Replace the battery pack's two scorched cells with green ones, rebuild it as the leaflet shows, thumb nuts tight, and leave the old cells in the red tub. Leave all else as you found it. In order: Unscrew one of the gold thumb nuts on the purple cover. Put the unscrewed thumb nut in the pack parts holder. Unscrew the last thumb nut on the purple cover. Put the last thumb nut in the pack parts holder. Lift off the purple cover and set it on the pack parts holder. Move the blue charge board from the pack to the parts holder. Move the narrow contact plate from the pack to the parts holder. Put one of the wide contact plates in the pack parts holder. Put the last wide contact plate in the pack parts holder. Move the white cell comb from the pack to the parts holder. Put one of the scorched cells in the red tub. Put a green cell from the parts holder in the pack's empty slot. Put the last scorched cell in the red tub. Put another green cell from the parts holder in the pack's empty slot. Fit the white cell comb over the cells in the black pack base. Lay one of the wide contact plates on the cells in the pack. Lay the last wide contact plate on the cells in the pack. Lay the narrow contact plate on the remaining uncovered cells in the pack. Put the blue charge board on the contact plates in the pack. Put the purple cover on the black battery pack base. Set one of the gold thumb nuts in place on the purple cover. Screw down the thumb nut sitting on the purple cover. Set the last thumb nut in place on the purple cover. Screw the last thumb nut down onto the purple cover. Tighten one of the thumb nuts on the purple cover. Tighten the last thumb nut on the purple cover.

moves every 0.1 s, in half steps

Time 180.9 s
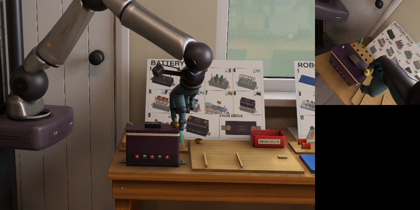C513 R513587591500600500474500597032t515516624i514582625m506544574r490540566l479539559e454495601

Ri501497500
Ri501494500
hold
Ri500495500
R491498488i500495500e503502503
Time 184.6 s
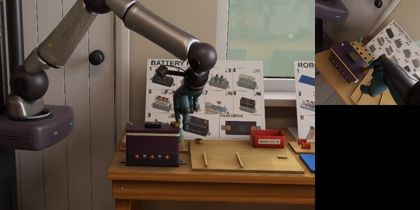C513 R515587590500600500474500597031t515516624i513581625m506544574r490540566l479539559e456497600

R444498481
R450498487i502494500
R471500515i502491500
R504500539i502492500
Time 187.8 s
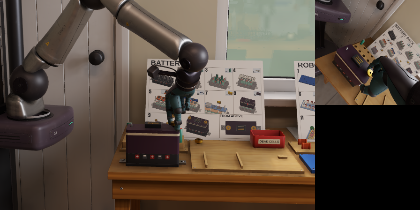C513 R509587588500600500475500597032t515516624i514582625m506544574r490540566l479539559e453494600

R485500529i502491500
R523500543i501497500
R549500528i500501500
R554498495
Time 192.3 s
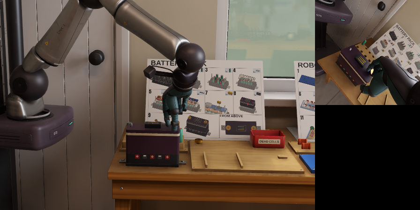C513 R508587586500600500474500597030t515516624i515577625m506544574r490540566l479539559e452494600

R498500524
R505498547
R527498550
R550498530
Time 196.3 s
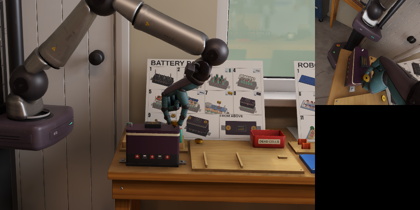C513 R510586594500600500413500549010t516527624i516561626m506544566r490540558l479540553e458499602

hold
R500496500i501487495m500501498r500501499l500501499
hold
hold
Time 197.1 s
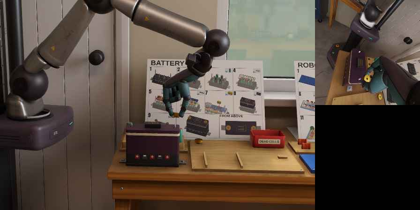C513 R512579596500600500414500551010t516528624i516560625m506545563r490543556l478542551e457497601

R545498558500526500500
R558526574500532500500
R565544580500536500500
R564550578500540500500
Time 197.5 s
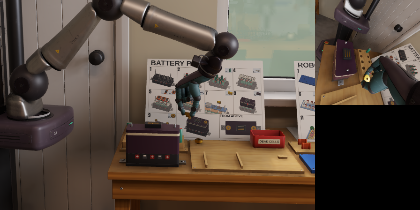C513 R520582606499600500423500564010t516528624i516560625m506545563r490543556l478542551e462502604

R564552578502542499500
R565556582501542497500
R569558585501542497500e542552527
R569560585499542498500e542554531
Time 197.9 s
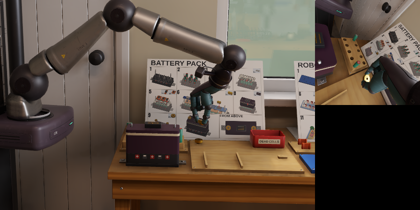C513 R534593623499600500443500582010t516528624i516560625m506545563r490543556l478542551e469510607

R568560583501542497500e539554530
R564560578501540497500
R552564564501532497500
R537568546501522497500
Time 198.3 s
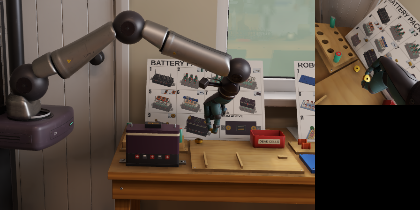C513 R544604636499600500463500593010t516528624i516560625m506545563r490543556l478542551e476519612

R521564526
R509554512
R501532502500502500500
hold
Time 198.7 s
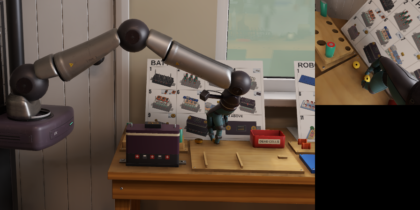C513 R546612638500600500466500594010t516528624i516560625m506545563r490543556l478542551e479525612

Rt501513496i502488496
R499500498
hold
hold
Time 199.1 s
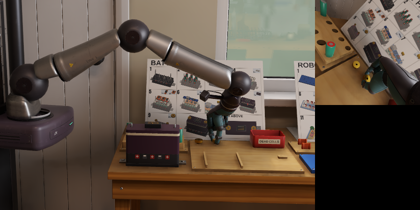C513 R546613638499600500466500594009t516528624i516560625m506545563r490543556l478542551e479526612

R497500499t500510497i501491497
Rt500503499i500497499
Rt500499500i500501500
R497496499t500497500i500503500
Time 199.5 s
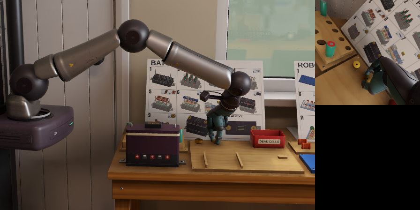C513 R546613638499600500466500594012t516526624i515562625m506545563r490543556l478542551e479526612

R497484499t500495500i500505500
R497468499t500490501i500513500m500498503r500500503l501498502
R497450499t500495501i500510500m500499503r500499504l500499503
R497440499t500499500m500499509r500498507l501498506
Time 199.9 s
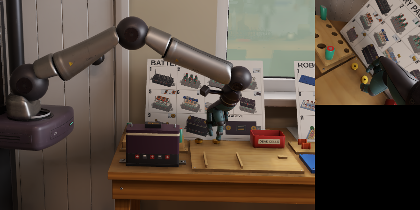C513 R546609638499600500466500594024t515519624i515572625m506544565r490542559l478541553e478524612

R499444498m500499507r500499504l500499504
R497454499m500500506r500500503l500500502
R499472498m500501503r500500502l500500502
R497486499r500499503
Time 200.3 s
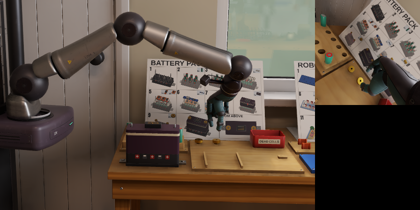C513 R546600638500600500466500594023t516521624i516573625m507544573r490541564l478540558e476520612

Rr500500502
Rr500500502l501500501
hold
Rl500500501
Rt499496501i500505501m499499504
Rt499487502i502515502m499505523
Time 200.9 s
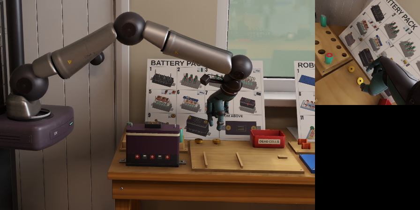C513 R546600638499600500466500594025t515520624i516575626m506544575r490541566l478539559e476520612

Rt499476501i503523501m498525543
Rt500473498i507523498m498549542
Rt501481497i507516497m501555525
Rm503535507
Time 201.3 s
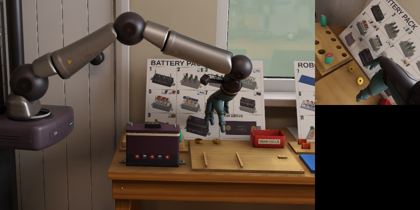C513 R546600638499600500466500594095t515490624i523602626m505596626r490541566l478539559e476520612

Rm502517500
Ri500502499m501506500
R495496498t500504501i500495501m500495500
R484490487499502498500i500495501m500495500
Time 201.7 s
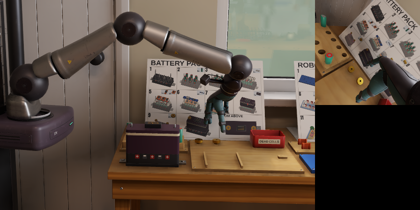C513 R546600638499600500466500594095t515490624i524599626m506601625r490541566l478539559e476520612

R469480475499506498500t500506501i500498500m500495500
R450466457500510500500m500498500e458436486
R435456446500514500500i500504498e444422483
R424448435500516500500i500504498e432414479
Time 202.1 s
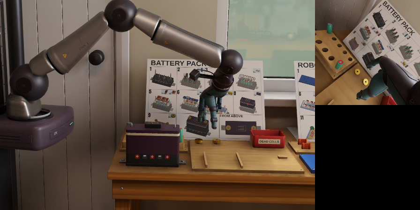C513 R538595631500600500472500596087t516495624i523595627m506599625r490541566l478539559e470510610

R416446431502518499500i500504498e424416475
R413444428500518500500t499503500i501508498m500498500r500500499
R412448426500518500500t500508501i500505499m500496500r500500498l501500499
R410454427501520502500t500499500i501503498m500501500r500499500l501500500
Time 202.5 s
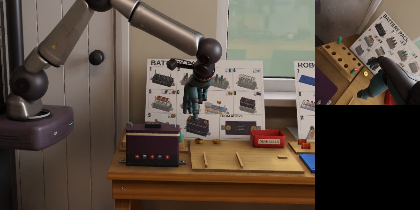C513 R523585619501600500483500598083t515500625i523600626m506596625r490541565l479539559e456496606

R409464423501520502500i500499499m500502500r500500501
R406478422501520502500t500496499m500502500
R406488420500520500500i500499500
R407496424500518500500
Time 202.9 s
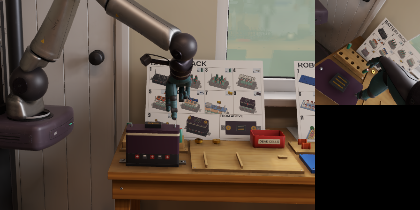C513 R507582605501600500495500600088t515496624i524598625m506598625r490540566l479539559e442487603

R416498429500518500500
R432498444501514502500
R450498459501510502500
R470498477499506503500
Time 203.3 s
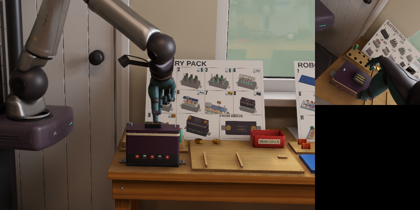C513 R496582596500600501503499600087t515496624i524598626m506598625r490540566l479539559e434483601

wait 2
R497500499
hold
R497504499
R497528499
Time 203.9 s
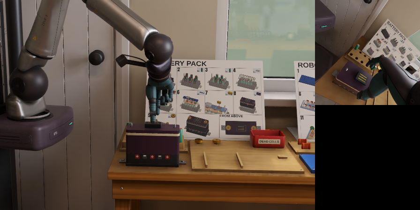C513 R495582595500600500504500600087t515496624i524598626m506598625r490540566l479539559e433482601

R497554499e530514495
R497566499
R497560499
R497538499
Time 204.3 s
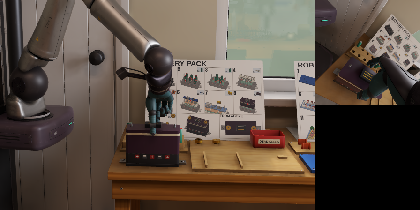C513 R495591595499600500504500600087t515496624i524598626m506598625r490540566l479539559e438485600

hold
hold
hold
Rt500507500i500496500m500495500
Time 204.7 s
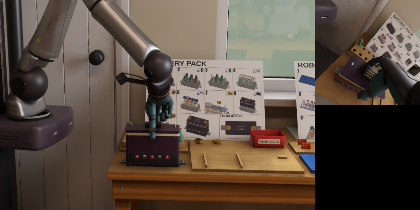C513 R495594595500600500504500600087t515496624i524598626m506598625r490540566l479539559e439486599

hold
Rt500506500i500496500m500495500
Rt500506500i500496500m500495500
Rt500506500i500496500m500495500
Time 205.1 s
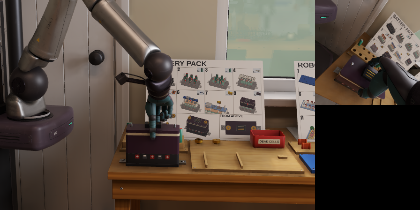C513 R495594595500600500504500600071t515505624i524591626m506591625r490540566l479539559e439486599

Rt500506500i500496500m500495500
Rt500501500i500496500m501500500
Rt500505500i500499500m500498500r500500499
Rt500516499i500495500m500493499r500500497l500500498
Rt501526498i499490500m500488499
R498496501t501528497i499487500m500486498r500500497l500500497
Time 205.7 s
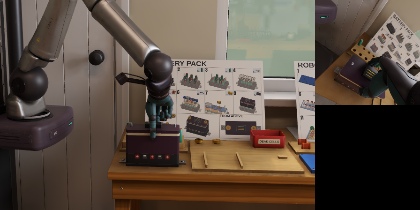C513 R495594595500600500504500600067t515508624i524590625m506590625r491540564l479540558e439486599

R498478501t502528497i499486500m500484498r500500497
R498456501l501500498
R498434501r499500497l501501498
R498420501m499485498l500501498
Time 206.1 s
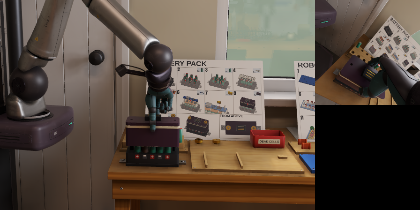C513 R495587595500600500504500600066t516507624i524589626m507589625r490540560l479540555e436484600

R498414501r500500497l500500498
R497414499r500501497l500500498
R497416499
R499416498
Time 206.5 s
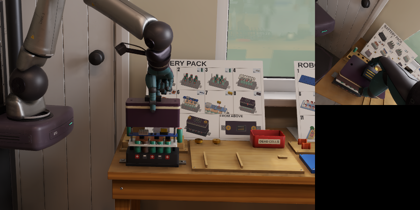C513 R495574595500600500504500600066t516507624i523589626m506589625r490541558l479540553e429481603

R502416499r500501499l500501499
R506420500500502500500
R525440499500512500500
R545468500502526499500r499501499l500501499
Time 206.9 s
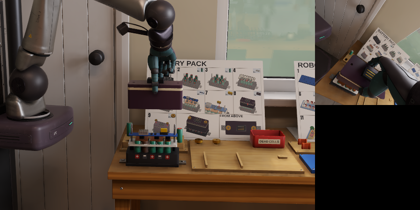C513 R498560595500600500508500600066t516507624i523589626m506589625r490542557l478541552e425479604

R566498501502538499500
R577516501500544500500
R581524499500546500500
R583528499499548498500e540514504
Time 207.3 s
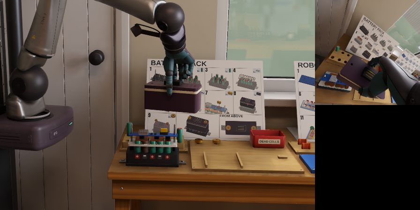C513 R511562595499600500533500595066t516507624i523589626m506589625r489542556l478542551e431481603

R583528499499548498500
R585530500499548498500
R587530499499548498500
R590532500499548498500
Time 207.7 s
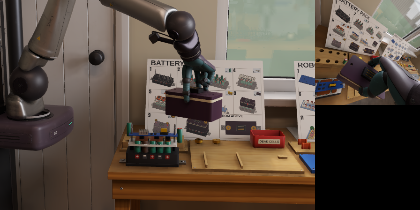C513 R526568595499600500558500581066t516507625i523589626m506589625r489542556l478542551e438484604

R585534500499548498500
R582534501499546498500t500529496m500486498r500501500
R581534499499546498500
R583536499499548498500
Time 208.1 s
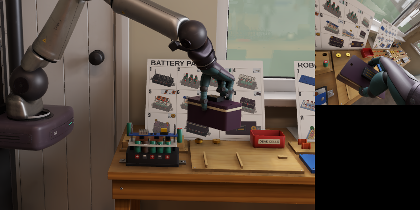C513 R541574595499600500578501563066t515508624i523589626m506589625r490543556l478542551e446488605

R585538498499548498500
R584538500499548498500
R584538500499548498500
R584538500499548498500e557548538
